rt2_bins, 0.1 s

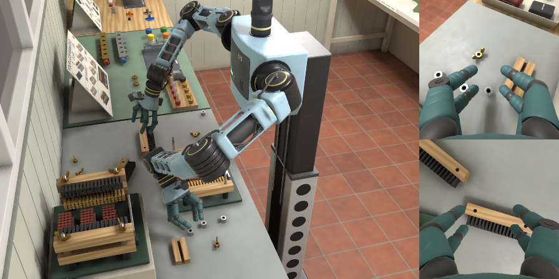R 423 -271 110, 37 10 -92, 25 -97 0, 72, tips 19 -44 131, 19 44 131, -19 44 131, -19 -44 131. L 337 240 68, -35 61 -71, 87 50 0, 34, tips 19 25 131, 19 -25 131, -19 -25 131, -19 25 131. Base. Camera 513 1227 1115, -19 -78 -59, -97 24 -1

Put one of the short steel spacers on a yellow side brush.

0 128 128 128 128 128 128 90 128 128 128 128 128 128 128 128 128 128 128 128 128 128 121 128 128 128 177 128 128 128 128 128 128 128 128 128 128 128 128 128 128 128
